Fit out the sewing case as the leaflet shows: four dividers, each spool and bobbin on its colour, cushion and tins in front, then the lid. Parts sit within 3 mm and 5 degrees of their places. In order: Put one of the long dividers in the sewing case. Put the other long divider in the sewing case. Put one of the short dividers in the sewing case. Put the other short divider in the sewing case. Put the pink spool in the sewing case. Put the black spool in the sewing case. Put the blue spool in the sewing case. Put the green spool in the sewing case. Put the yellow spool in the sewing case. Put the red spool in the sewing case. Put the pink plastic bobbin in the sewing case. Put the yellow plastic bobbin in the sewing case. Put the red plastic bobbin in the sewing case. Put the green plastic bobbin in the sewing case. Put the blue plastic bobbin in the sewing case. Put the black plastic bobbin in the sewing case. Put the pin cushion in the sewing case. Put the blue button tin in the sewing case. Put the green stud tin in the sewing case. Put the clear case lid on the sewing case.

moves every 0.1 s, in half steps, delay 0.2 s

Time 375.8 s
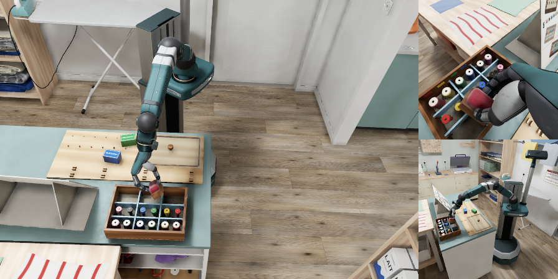C547 R461748421552578467417539461033t516522624i521570625m504570625e471677538

R516498496503472514500
R516498496504470516500
R516498499504470516500
R517496497503472514500
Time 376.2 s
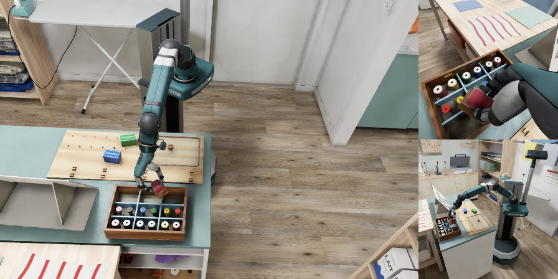C547 R464748421549585480423532445033t516522624i521570625m504570625e472678537

R517496497503472514500
R517496497503470514500
R518498496503470514500
R517498497503472514500
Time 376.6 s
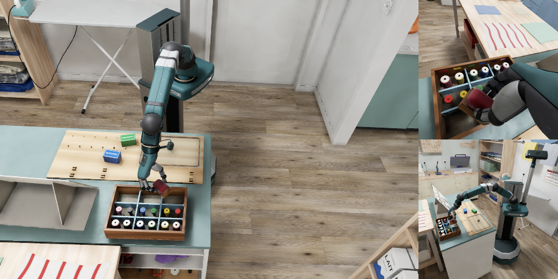C547 R467748421543590491433525430033t516522624i521570625m504570625e473680535

R516498499503472514500
R517496497503470514500
R518498496503470514500
R521500496503470514500
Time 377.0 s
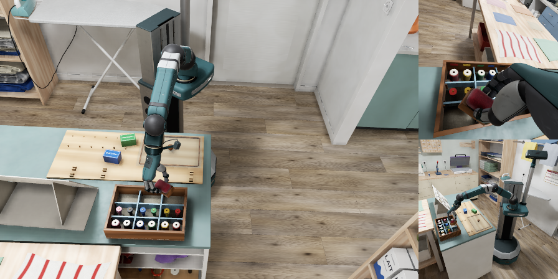C547 R470748421534594501447520418033t516522624i521570625m504570625e474682534

R521500499500470514500
R521500499500470514500
R521502499500470514500
R521504499500470514500
